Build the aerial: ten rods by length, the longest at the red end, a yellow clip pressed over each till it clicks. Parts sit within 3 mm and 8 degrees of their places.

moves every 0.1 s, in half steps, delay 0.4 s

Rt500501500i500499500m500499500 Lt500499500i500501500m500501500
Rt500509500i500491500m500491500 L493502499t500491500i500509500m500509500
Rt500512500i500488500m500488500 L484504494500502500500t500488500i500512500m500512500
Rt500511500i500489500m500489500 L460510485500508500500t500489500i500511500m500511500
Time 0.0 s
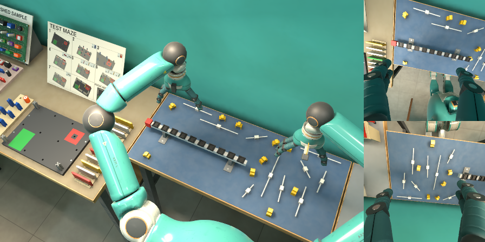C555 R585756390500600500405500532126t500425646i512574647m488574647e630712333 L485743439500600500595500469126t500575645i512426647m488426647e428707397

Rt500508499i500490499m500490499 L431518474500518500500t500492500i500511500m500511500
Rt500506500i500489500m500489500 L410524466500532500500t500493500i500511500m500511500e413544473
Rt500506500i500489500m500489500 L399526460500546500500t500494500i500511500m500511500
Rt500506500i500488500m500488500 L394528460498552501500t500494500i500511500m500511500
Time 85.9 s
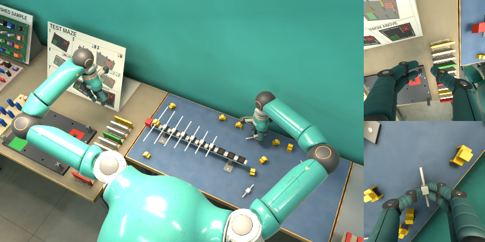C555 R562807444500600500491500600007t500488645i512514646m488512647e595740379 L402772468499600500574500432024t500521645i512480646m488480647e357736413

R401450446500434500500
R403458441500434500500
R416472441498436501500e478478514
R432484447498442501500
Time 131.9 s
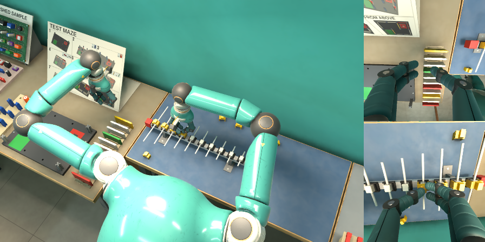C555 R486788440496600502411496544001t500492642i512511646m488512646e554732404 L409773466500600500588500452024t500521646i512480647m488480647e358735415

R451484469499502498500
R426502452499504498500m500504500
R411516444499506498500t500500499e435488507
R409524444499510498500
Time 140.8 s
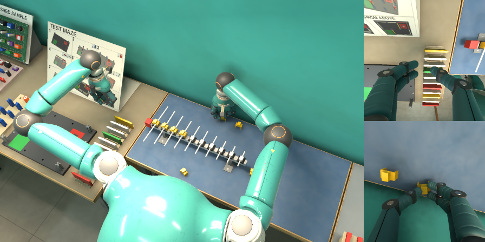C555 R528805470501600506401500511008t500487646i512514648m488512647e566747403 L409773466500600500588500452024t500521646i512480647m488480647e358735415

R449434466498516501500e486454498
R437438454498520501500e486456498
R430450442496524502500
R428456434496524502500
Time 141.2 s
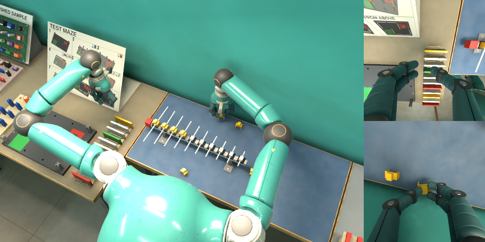C555 R525798468501600505401500514008t500488646i512514648m488512647e565744403 L409773466500600500588500452024t500521646i512480647m488480647e358735415

R431474424496522502500
R434482422496522502500e493474494
R444492429496522502500
R456500441496518502500
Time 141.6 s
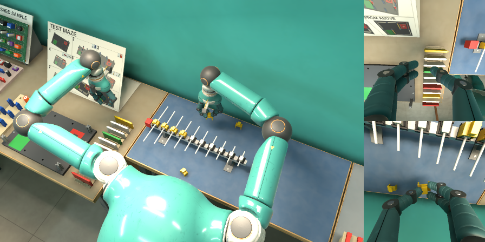C555 R512785457501600504404500530008t500488646i512514648m488512647e563735402 L409773466500600500588500453024t500521646i512480647m488480647e358735415

R469504457496512502500
R483506472498508501500
R492504486
hold
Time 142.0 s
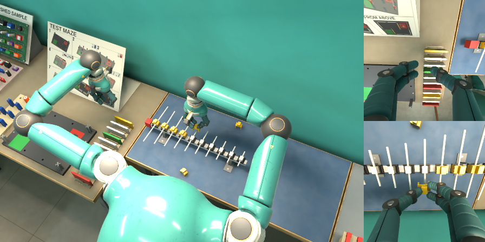C555 R499782441501600502410500544008t500488646i512514648m488512647e561730401 L409773466500600500588500452024t500521646i512480647m488480647e358735415

R500500500498500501500
hold
R500502500
R501510497502496504500
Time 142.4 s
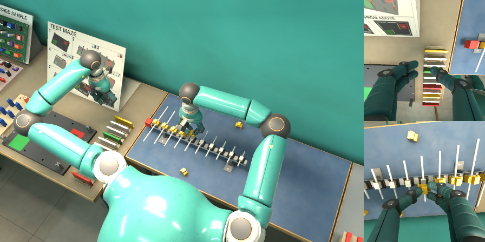C555 R495783436501600501413500549008t500488646i512514648m488512647e561729401 L409773466500600500588500452024t500521646i512480647m488480647e358735415

R503516497501494506500
R502518499
R500518500
R499516498
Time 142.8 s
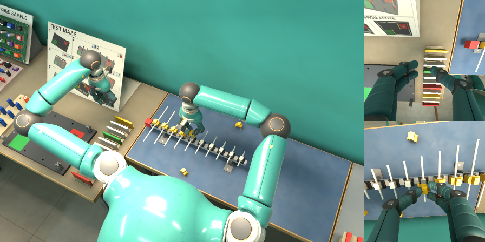C555 R495783436500600501413500548008t500488646i512514648m488512647e561729401 L409773466500600500588500452024t500521646i512480647m488480647e358735415

R500514500
R500516500
R500520500
R500524500
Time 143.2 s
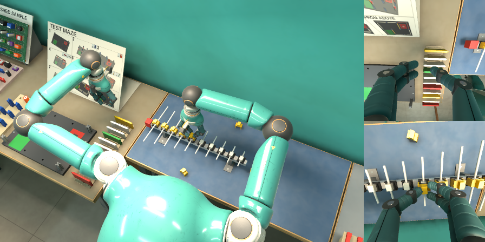C555 R496787435498600501411498546008t500488646i512514648m488512647e563732401 L409773466500600500588500452024t500521646i512480647m488480647e358735415

R500530500500500500500e503508501
R500530500
R500528500
R500520500
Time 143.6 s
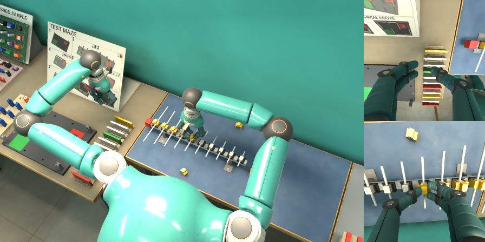C555 R496789435498600502412497546008t500487646i512514648m488511646e563733401 L409773466500600500588500452024t500521646i512480647m488480647e358735415

R500508500
R500500500
R500492500
hold
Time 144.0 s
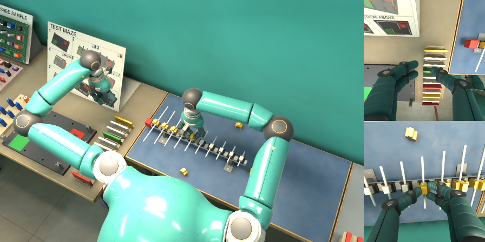C555 R496789435497600502412497547008t500487645i512514647m488511646e564733401 L409773466500600500588500452024t500521646i512480647m488480647e358735415

R500492500
hold
hold
R500496500t500509496i500494497m500494497
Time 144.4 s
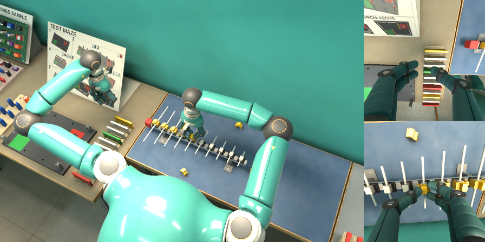C555 R496789435498600501411497546008t500487646i512514648m488511646e563733401 L409773466500600500588500452024t500521646i512480647m488480647e358735415

R500500500t500503499i500498499m500498499
R500498500t500499500i500501500m500501500
R500492500t500498500i500502500m500502500
R500476500t500497500i500504500m500503500
R498464496t500500499i500501500m500501500
R494466483500502500500t500494500i500506500m500506500
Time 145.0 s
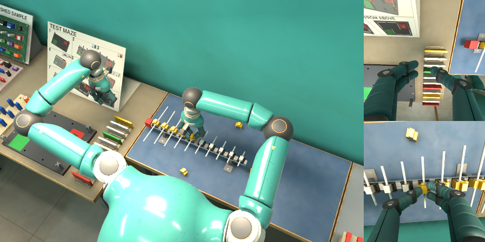C555 R496789435498600502412497547007t500487646i512512647m488512646e563733401 L409773466500600500588500452024t500521646i512480647m488480647e358735415

R489478466500504500500i500504500
R479498439497512499500e501482493
R469520417497520499500e498482495
R468536409497526499500
